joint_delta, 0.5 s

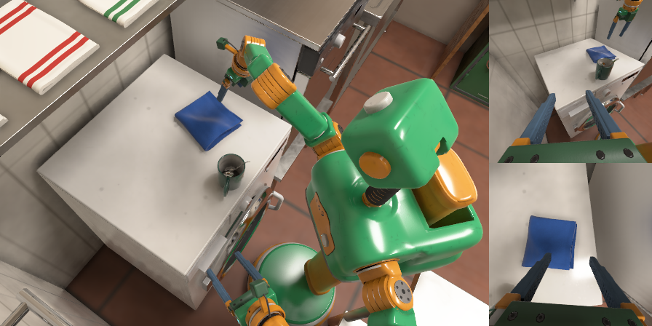R joints 138 9 103 104 58 51 -47, 246 -481 984, 15 -24 -96, -84 -55 0, 76. L joints 114 70 -103 124 124 -38 154, 365 50 1055, 30 -80 -53, -94 -35 -1, 60. Torso joints 768. Camera 424 212 1837, -17 -45 -88, -97 21 8

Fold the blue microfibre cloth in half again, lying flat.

R496503499492495509506500 L500501500501500501500500
